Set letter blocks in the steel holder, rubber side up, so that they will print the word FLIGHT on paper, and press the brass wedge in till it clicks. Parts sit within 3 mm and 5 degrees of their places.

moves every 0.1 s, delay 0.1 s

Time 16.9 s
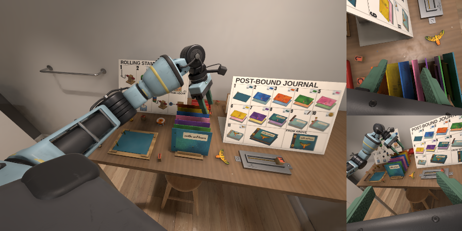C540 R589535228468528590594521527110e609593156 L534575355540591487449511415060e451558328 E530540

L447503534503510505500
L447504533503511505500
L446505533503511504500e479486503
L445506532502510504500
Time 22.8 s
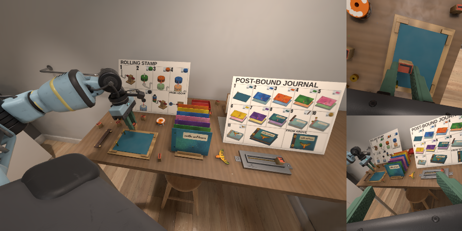C540 R589534228468528590594521527110e609593156 L454595346518598498485500401023e380552306 E530540

B498486500
B496478499
B495473498
B495469498
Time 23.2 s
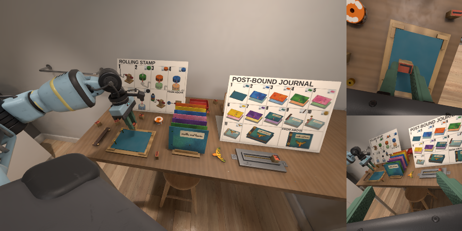C540 R589534228468528590594521527110e610593154 L454595346518598498485500401023e382552305 E530540

B495468499
B495469499
B496472499
B496475499
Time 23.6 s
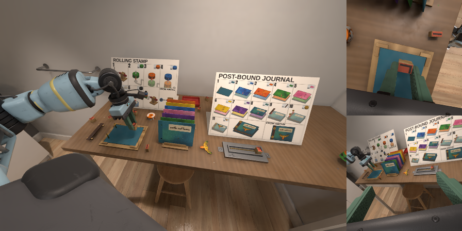C540 R589535228468528590594521527110e609593156 L454595346518598498485500401023e380552306 E530540

B497480499
B498487499
hold
hold
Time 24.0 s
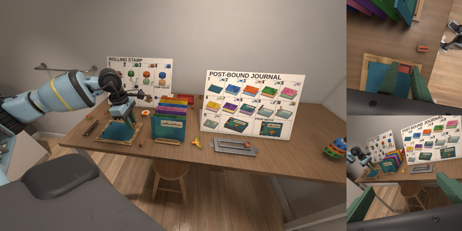C539 R589535228468528590594521527110e608593156 L454595346517598498485501401023e380552307 E530540

hold
hold
hold
hold
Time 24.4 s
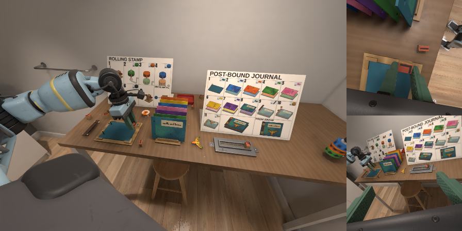C540 R589534228468528590594521527110e609593156 L454595346518598498485500401023e380552306 E530540

hold
hold
L511496488
L523492474
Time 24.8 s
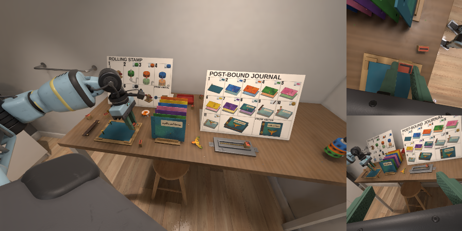C540 R589534228468528590594521527110e609593156 L454595346518598498485500401023e380552306 E530540

L533490466
L539489462
L544489462
L547490465
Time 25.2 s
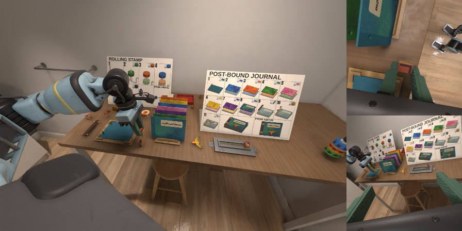C540 R589534228468528590594521527110e609593156 L470591330518598498485501401023e390556314 E530540

L552491470e551510528
L555493475500500500500e559507527
L558495481
L559496486
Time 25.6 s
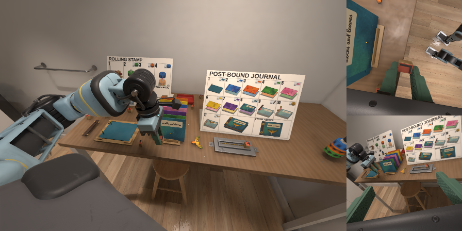C540 R589534228468528590594521527110e609592156 L490587319517598498485500401023e408559323 E530540

L559497489500500500500e561491513
L560498491e559486508
L561498493
L561499494
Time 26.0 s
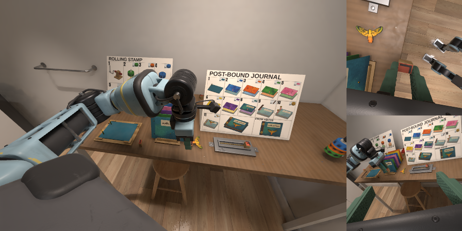C540 R589534228468528590594521527110e609593156 L520586313517599497485500401023e442557329 E530540

L561501497
L560502502
L559506510
L556510519
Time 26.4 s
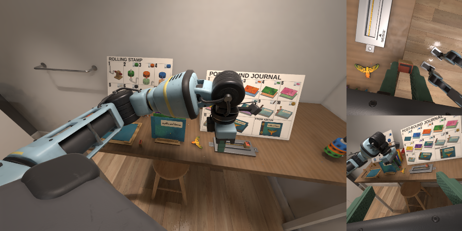C540 R589535228468528590594521527110e609593156 L543586312517599497485499401023e461555326 E530540

L549515527
L540518533
L530521533
L522523529
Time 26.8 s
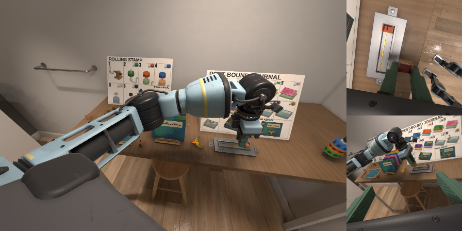C540 R589535228468528590594521527110e609593156 L566593324517599497485499401023e483553316 E530540

L514524521
L507522513
L502514507
hold
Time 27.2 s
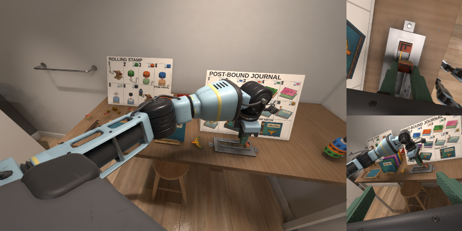C540 R589535228468528590594521527110e609593156 L572602331517598497485500401023e488554312 E530540

hold
hold
hold
L502503500
L504506499499499500500
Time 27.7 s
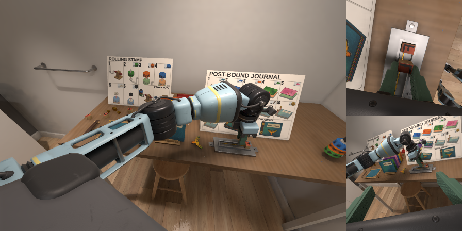C540 R589535228468528590594521527110e609593156 L572603332518598498485500401023e488555312 E530540

L506506499
L506503499
L503501499
hold
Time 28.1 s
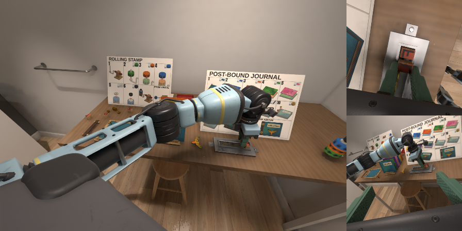C540 R589535228468528590594521527110e609593156 L574605331517598497486499401023e491555310 E530540

hold
hold
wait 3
L501500500
hold
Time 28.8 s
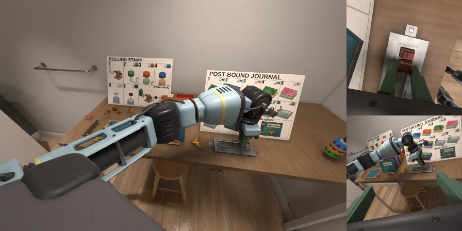C540 R589535228468528590594521527110e609593156 L574605331518598497486499401023e491555310 E530540

hold
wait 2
L500501499
L500501499501501500500
L501503500
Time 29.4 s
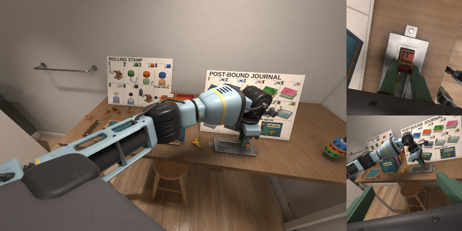C540 R589535228468528590594521527110e609593156 L575605331518598497486499401023e491555310 E530540

L501504500
L501505500
L501505500
L500505500
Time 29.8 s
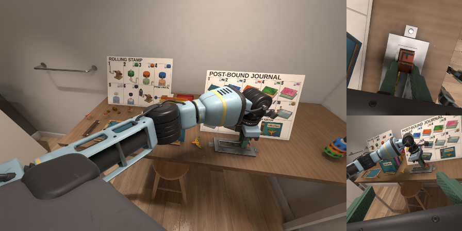C540 R589535228468528590594521527110e609593156 L575607331518598498485500401023e492556309 E530540

L500505500
L500505500
L500504500
L500503500
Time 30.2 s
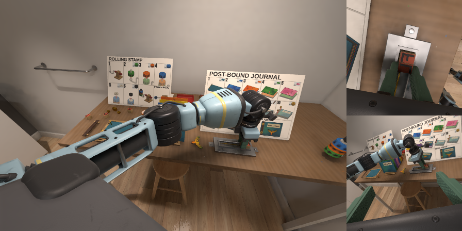C540 R589535228468528590594521527110e609593156 L575609331518598498485500401023e492557309 E530540

hold
hold
L500502500500500501514
L499498499
L494485498500500500500
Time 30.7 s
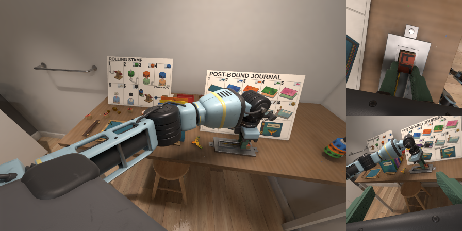C540 R589535228468528590594521527110e609593156 L575609331517598497485500401036e492557309 E530540

L488473496500500499500
L478477492500500498500
L469486488500500497506
L462492485499499496500
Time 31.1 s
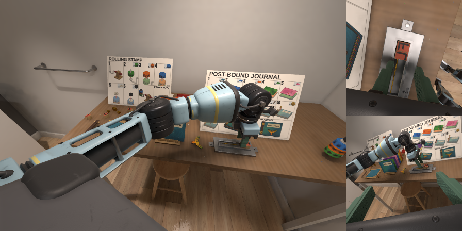C540 R589535228468528590594521527110e609593156 L570601329519598498485501401037e484556315 E530540

L457494482498499495500
L454495481498498495506
L450494480498498494500
L446494480498498493505
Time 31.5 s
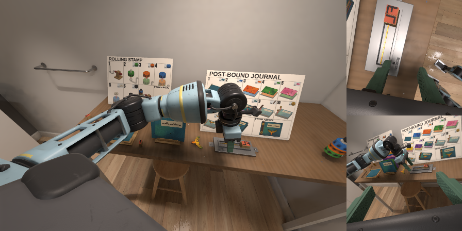C540 R589535228468528590594521527110e609593156 L552597321526596498487501401049e462560325 E530540

L444493482498498492500
L444493485498498492506
L443493488498498492500
L443493493499498491500
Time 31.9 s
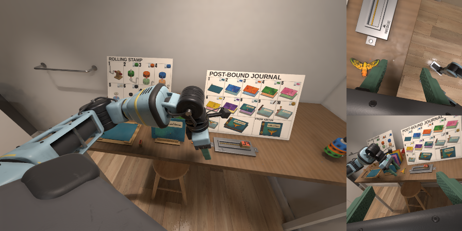C540 R589535228468528590594521527110e609593156 L527594314538592497490501400060e434564327 E530540

L442492500499498491500
L442492506498498491500
L443493511498498491500
L444493516499498491500
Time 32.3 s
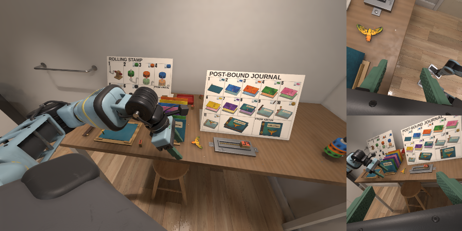C540 R589535228468528590594521527110e609593156 L502591313550586497494501400060e400562319 E530540

L446493521499498492500
L447494524499498492500
L448496526499498492500
L449498527500499492500e474463458
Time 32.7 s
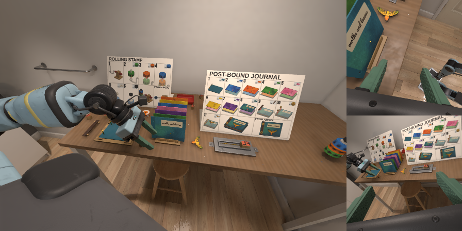C540 R589535228468528590594521527110e609593156 L475587323563578499498500400060e368541292 E530540

L449502526500499493500e482472464
L453507521500499494500e488482472
L461515514500499495500e493491482
L472520509500499496500
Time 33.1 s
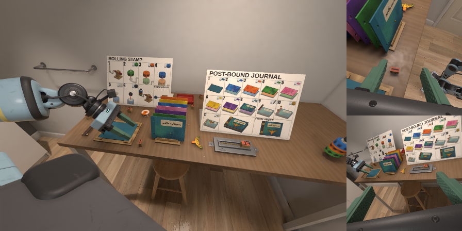C540 R589534228468528590594521527110e609592156 L456588332569572500500500400060e363533281 E530540

L484523504
L493521501
L498511499
L500503500
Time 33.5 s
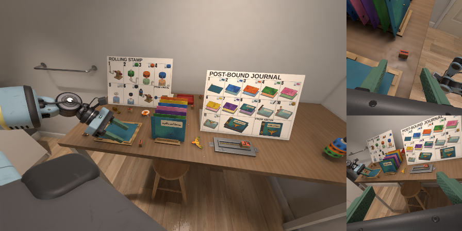C540 R589535228468528590594521527110e609593156 L447598335572570500501500400060e362533279 E530540

hold
hold
hold
L506501500500500505500
L511501500500500511500
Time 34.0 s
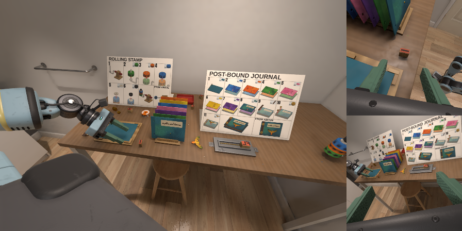C540 R589535228468528590594521527110e609593156 L447598335572570501501500400060e362533279 E530540

L514499500500500516500
L514497500500500520500
L514494500500500523500
L513492501500500526500
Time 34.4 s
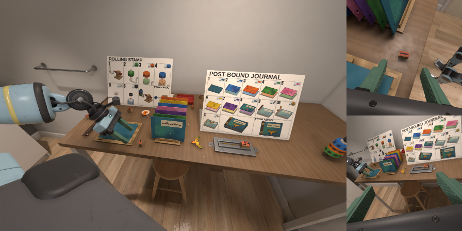C540 R589535228468528590594521527110e609593156 L454598335551586500500500400060e367540290 E530540

L512491502500499526500
L511492502500499525500
L510499501500499523500
L509508500500500520500e539521531
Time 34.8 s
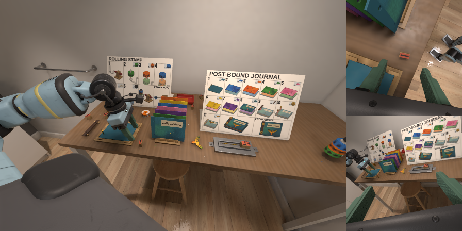C540 R589535228468528590594521527110e609593156 L458594335520598500501500400060e378552304 E530540

L505515500500500513500
L502518500
L499513499
L500505499
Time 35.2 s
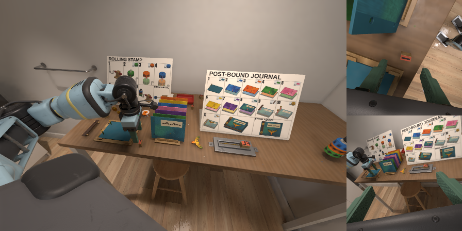C540 R589534228468528590594521527110e609593156 L461601335500600500502500400060e388559312 E530540

hold
hold
hold
L499500500
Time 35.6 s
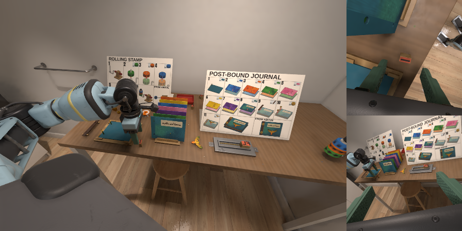C540 R589534228468528590594521527110e609593156 L461601335500600500502500400060e388559312 E530540

hold
L500500500500500501500
hold
hold
